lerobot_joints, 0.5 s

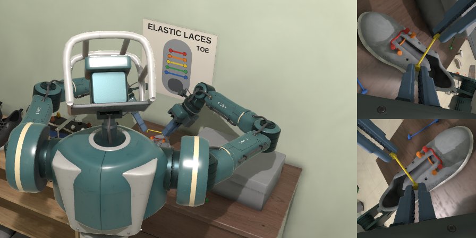R joints 82 44 -83 86 -64 72 -4, 504 -123 131, -9 58 -81, 62 -60 -51, 7. L joints 90 9 -101 50 -41 78 -37, 524 -37 129, -35 -56 -75, -83 -18 53, 8. Torso joints 405. Base. Camera -921 -173 1113, 84 1 -54, 5 -100 7
{"right_j1.pos": 81.9, "right_j2.pos": 43.7, "right_j3.pos": -83.5, "right_j4.pos": 85.6, "right_j5.pos": -64.2, "right_j6.pos": 71.9, "right_j7.pos": -4.1, "right_grip.pos": 7, "left_j1.pos": 90.2, "left_j2.pos": 9.0, "left_j3.pos": -101.3, "left_j4.pos": 50.2, "left_j5.pos": -40.6, "left_j6.pos": 78.1, "left_j7.pos": -36.6, "left_grip.pos": 7, "t1.pos": 404.7, "forward.pos": 0.0, "left.pos": 0.0, "turn_left.pos": 0.0}

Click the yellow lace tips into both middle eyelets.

{"right_j1.pos": 81.7, "right_j2.pos": 43.6, "right_j3.pos": -83.8, "right_j4.pos": 85.2, "right_j5.pos": -64.3, "right_j6.pos": 72.2, "right_j7.pos": -3.8, "right_grip.pos": 5, "left_j1.pos": 89.6, "left_j2.pos": 8.2, "left_j3.pos": -101.4, "left_j4.pos": 48.5, "left_j5.pos": -40.7, "left_j6.pos": 78.7, "left_j7.pos": -37.0, "left_grip.pos": 7, "t1.pos": 404.7, "forward.pos": 0.1, "left.pos": 0.1, "turn_left.pos": 0.0}
